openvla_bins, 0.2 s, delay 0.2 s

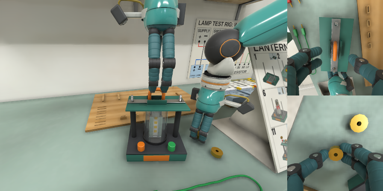R 170 112 341, 0 91 41, -65 31 -70, 19, tips 0 -19 146, 12 16 146, -12 17 147. L 29 -34 248, 0 91 41, 0 -41 91, 45, tips 0 32 146, 12 -31 147, -12 -31 147. Base. Head -16 24. Camera 1078, 0 -91 -41

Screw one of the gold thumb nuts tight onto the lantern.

128 121 125 128 128 128 3 128 129 128 128 128 128 128 127 128 128 128 128 128 128 128 91 128 128 128 128 128 128 128 128 128 128 128 128 128 128
